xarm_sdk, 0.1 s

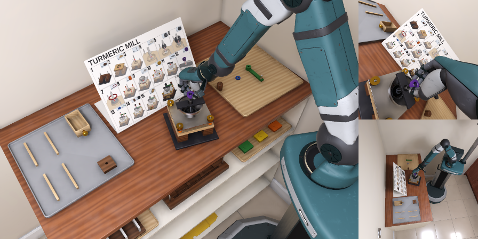R 326 -412 189, -6 -5 -100, 60 -80 0, 17, tips 16 29 124, 24 61 125, 6 61 125. Base. Camera 485 351 1029, -10 -61 -78, -99 17 -1
arm.set_servo_cartesian([325.6, -411.6, 189.4, 179.7, 4.2, 37.1])
arm.set_gripper_position(151)
arm.move_thumb(15.9, 29.1, 124.3)
arm.move_index(24.4, 61.4, 125.2)
arm.move_middle(6.1, 61.0, 125.4)
base.move(0.0, 0.0, 0.0)

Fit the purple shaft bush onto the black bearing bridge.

arm.set_servo_cartesian([325.6, -411.6, 184.3, 179.7, 4.3, 37.1])
arm.set_gripper_position(17)
arm.move_thumb(16.7, 35.2, 122.4)
arm.move_index(23.6, 58.1, 124.2)
arm.move_middle(6.1, 58.7, 124.4)
